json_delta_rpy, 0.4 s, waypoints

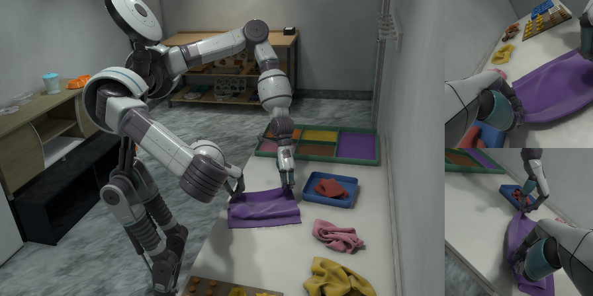R 400 -31 69, 0 0 -100, 99 10 0, 0, tips 20 56 150, 30 70 155, 6 65 152. L 617 44 72, 0 0 -100, -34 94 0, 0, tips 24 -55 152, 29 -67 152, 5 -66 155. Base. Camera 716 -1452 1024, -21 87 -45, 98 20 -7

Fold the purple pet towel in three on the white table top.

{"right": {"position": {"x": 6.1, "y": 0.0, "z": -0.1}, "thumb": {"thumb_x": 2.7, "thumb_y": 6.7, "thumb_z": -2.5}, "index": {"index_x": -1.4, "index_y": -11.0, "index_z": -4.2}, "middle": {"middle_x": 0.1, "middle_y": -0.9, "middle_z": -0.6}}, "left": {"position": {"x": 6.2, "y": 0.1, "z": 0.0}, "thumb": {"thumb_x": -0.9, "thumb_y": -10.0, "thumb_z": -4.0}, "index": {"index_x": -0.1, "index_y": 3.1, "index_z": -1.1}, "middle": {"middle_x": 0.6, "middle_y": 7.5, "middle_z": -3.3}}, "base": {"forward": -4.5, "left": 0.0, "turn_left": 0.0}}
